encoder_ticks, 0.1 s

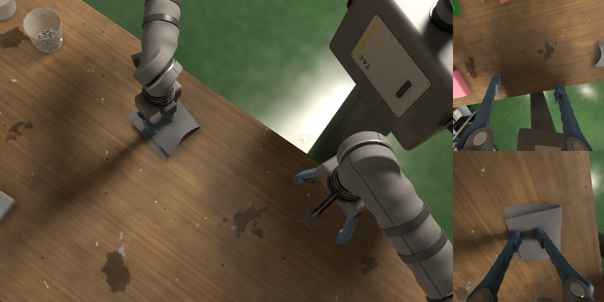R joints 86 46 -94 103 -125 102 106, 520 -224 32, -1 0 -100, -99 -16 0, 35. L joints 102 45 -73 124 -118 135 -146, 379 170 258, 0 0 -100, 3 -100 0, 124. Camera 775 247 1261, -27 -25 -93, -85 52 11
3030,2576,982,3221,624,3205,3256,35,3208,2562,1222,3453,703,3583,390,124

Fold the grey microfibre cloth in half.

3029,2576,981,3221,623,3204,3256,35,3208,2562,1222,3453,703,3583,390,124
